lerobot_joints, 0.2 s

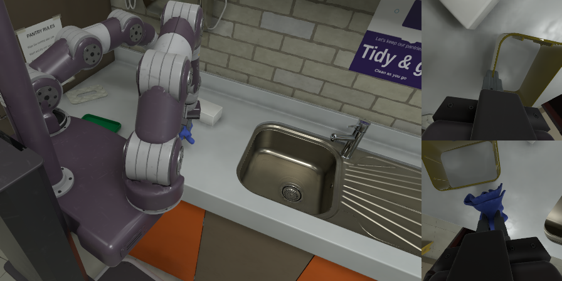R joints -24 34 27 94 12 15 -28, 449 -6 130, 13 12 -98, 65 -76 0, 15. L joints -3 68 6 67 2 41 -48, 564 160 62, -3 -2 -100, -76 -65 3, 2. Torso joints 880. Base. Camera -259 -466 833, 67 33 -67, 52 -85 11
{"right_j1.pos": -23.7, "right_j2.pos": 33.7, "right_j3.pos": 27.3, "right_j4.pos": 94.1, "right_j5.pos": 11.6, "right_j6.pos": 15.4, "right_j7.pos": -27.6, "right_grip.pos": 16, "left_j1.pos": -2.8, "left_j2.pos": 68.0, "left_j3.pos": 5.9, "left_j4.pos": 66.6, "left_j5.pos": 1.7, "left_j6.pos": 40.9, "left_j7.pos": -48.0, "left_grip.pos": 2, "t1.pos": 880.0, "forward.pos": 0.0, "left.pos": 0.0, "turn_left.pos": 0.0}

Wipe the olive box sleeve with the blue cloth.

{"right_j1.pos": -25.3, "right_j2.pos": 37.2, "right_j3.pos": 24.1, "right_j4.pos": 90.6, "right_j5.pos": 5.3, "right_j6.pos": 20.6, "right_j7.pos": -21.0, "right_grip.pos": 9, "left_j1.pos": -2.7, "left_j2.pos": 67.8, "left_j3.pos": 6.2, "left_j4.pos": 67.0, "left_j5.pos": 2.2, "left_j6.pos": 40.1, "left_j7.pos": -48.5, "left_grip.pos": 24, "t1.pos": 879.9, "forward.pos": 0.0, "left.pos": 0.0, "turn_left.pos": 0.0}
